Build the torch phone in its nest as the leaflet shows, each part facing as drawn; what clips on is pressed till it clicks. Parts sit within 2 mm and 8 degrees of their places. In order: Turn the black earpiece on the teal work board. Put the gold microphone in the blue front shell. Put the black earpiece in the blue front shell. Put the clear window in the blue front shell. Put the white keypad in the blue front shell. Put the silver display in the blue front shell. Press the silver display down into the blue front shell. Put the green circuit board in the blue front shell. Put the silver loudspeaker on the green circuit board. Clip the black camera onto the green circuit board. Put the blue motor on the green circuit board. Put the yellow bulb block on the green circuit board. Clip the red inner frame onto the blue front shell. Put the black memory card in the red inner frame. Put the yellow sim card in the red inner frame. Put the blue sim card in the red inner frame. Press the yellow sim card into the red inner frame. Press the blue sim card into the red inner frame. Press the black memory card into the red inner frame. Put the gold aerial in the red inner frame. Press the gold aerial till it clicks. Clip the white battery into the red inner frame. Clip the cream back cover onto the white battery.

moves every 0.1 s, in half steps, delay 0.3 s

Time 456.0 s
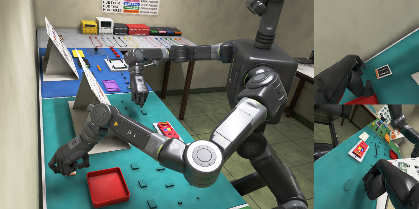C528 R497648513499600500538501408000t521544580i518547624m506544575r490540566l477538560e541598587 L452648408498600499590502543024t516481607i516426607m507457574r490460566l479461559e540605379

L497502510500498500500
L497504512500498500500
L497504512
L497504512
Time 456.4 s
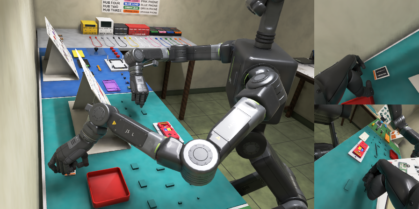C528 R497648513499600500538501408000t521544580i518547624m506544575r490540566l477538560e541598587 L451649410499600499589502546024t516481607i516426607m507457574r490460566l479461559e539606381

L497502510
L497502510500502502500
L499502510500504502500
L499504512500506500500
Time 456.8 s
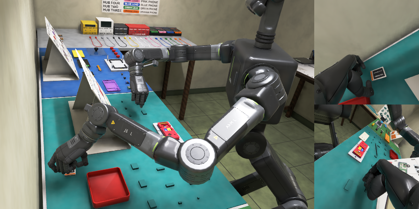C528 R497648513499600500538501408000t521544580i518547624m506544575r490540566l477538560e541598587 L450651412499600499588501547024t516481607i516426607m507457574r490460566l479461559e538607383

L499504512498508500500
L497504512498508500500
L499504510500508500500
L499504510500510500500
